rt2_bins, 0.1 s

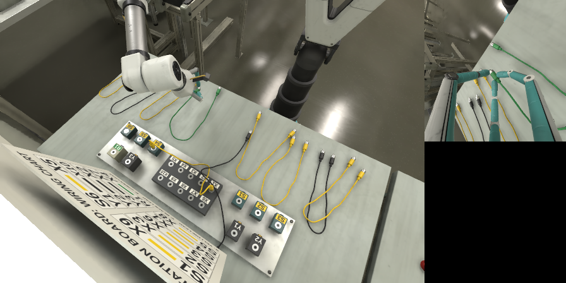R 327 -347 74, -56 -7 -83, 83 3 -56, 18, tips 0 -22 199, 9 5 200, -13 6 201. Base. Camera 772 -46 688, -40 -22 -89, -45 89 -2

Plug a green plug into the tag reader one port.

0 140 123 132 127 115 125 250 128 128 128 128 128 128 128 128 128 128 128 128
